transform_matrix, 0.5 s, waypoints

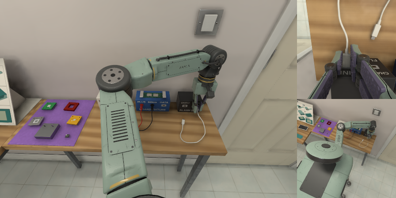R 698 -233 60, -6 0 -100, 2 100 0, 15. Base. Head 0 41. Camera 240 0 515, 75 0 -66, 0 -100 0
matrix: -0.998 0.020 -0.059 0.698 0.020 1.000 0.000 -0.233 0.059 -0.001 -0.998 0.060; gripper: 0.015
base: 0.000 0.000 0.000
head: 0.000 0.721

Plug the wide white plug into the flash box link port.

matrix: -0.998 0.022 -0.066 0.698 0.022 1.000 0.001 -0.233 0.066 0.000 -0.998 0.060; gripper: 0.025
head: -0.002 0.721
